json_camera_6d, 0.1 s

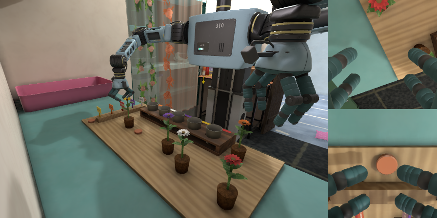R -235 -41 947, 0 93 36, 74 -24 63, 27, tips 19 -22 109, 19 22 109, -19 21 109, -19 -22 109. L 219 5 348, -1 93 36, -29 -34 89, 58, tips 19 37 131, 19 -37 131, -19 -37 131, -19 36 131. Base. Camera 368, 0 -93 -36
{"right": {"position": [-0.235, -0.041, 0.947], "rotation": [-0.676, -0.265, 0.687, 0.737, -0.239, 0.632], "gripper": 0.027, "thumb": [0.019, -0.022, 0.109], "index": [0.019, 0.022, 0.109], "middle": [-0.019, 0.021, 0.109], "ring": [-0.019, -0.022, 0.109]}, "left": {"position": [0.219, 0.005, 0.348], "rotation": [-0.956, 0.098, -0.276, -0.293, -0.343, 0.892], "gripper": 0.058, "thumb": [0.019, 0.037, 0.131], "index": [0.019, -0.037, 0.131], "middle": [-0.019, -0.037, 0.131], "ring": [-0.019, 0.036, 0.131]}, "base": [0.000, 0.000, 0.000]}

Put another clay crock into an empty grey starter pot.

{"right": {"position": [-0.233, -0.030, 0.952], "rotation": [-0.676, -0.265, 0.687, 0.737, -0.239, 0.633], "gripper": 0.027, "thumb": [0.019, -0.022, 0.109], "index": [0.019, 0.021, 0.109], "middle": [-0.019, 0.021, 0.109], "ring": [-0.019, -0.022, 0.108]}, "left": {"position": [0.219, 0.004, 0.349], "rotation": [-0.956, 0.097, -0.277, -0.293, -0.344, 0.892], "gripper": 0.058, "thumb": [0.019, 0.037, 0.131], "index": [0.019, -0.037, 0.131], "middle": [-0.019, -0.037, 0.131], "ring": [-0.019, 0.037, 0.131]}, "base": [0.000, 0.000, 0.000]}
